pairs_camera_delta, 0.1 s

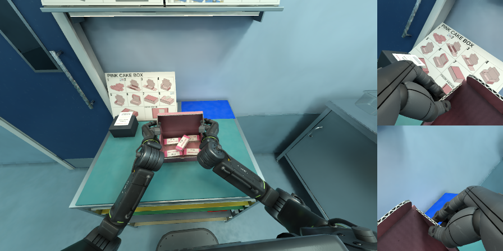R 65 -16 574, -49 -38 78, 86 -37 36, 1, tips 15 36 103, 19 50 107, 2 49 107, -11 44 102, -23 40 91. L -136 -8 565, 41 -41 81, 90 31 -30, 1, tips 14 -37 103, 14 -51 107, 3 -51 107, -11 -45 103, -23 -42 92. Base. Head -5 46. Camera 1451, 0 -69 -72

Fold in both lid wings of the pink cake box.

R: position x=-9 y=+0 z=+0 rotation rx=+0.1 ry=-1.6 rz=-0.9 grip=-1 thumb thumb_x=+0 thumb_y=+18 thumb_z=-9 index index_x=-3 index_y=-21 index_z=-8 middle middle_x=+1 middle_y=-12 middle_z=-5 ring ring_x=+1 ring_y=-4 ring_z=-1 little little_x=+0 little_y=+0 little_z=+0 | L: position x=+9 y=+0 z=+1 rotation rx=+0.1 ry=+1.8 rz=+0.7 grip=-1 thumb thumb_x=+2 thumb_y=-19 thumb_z=-9 index index_x=+2 index_y=+19 index_z=-7 middle middle_x=+0 middle_y=+12 middle_z=-5 ring ring_x=+1 ring_y=+5 ring_z=-2 little little_x=+0 little_y=+1 little_z=+0 | head pan=-0.2 tilt=-0.1
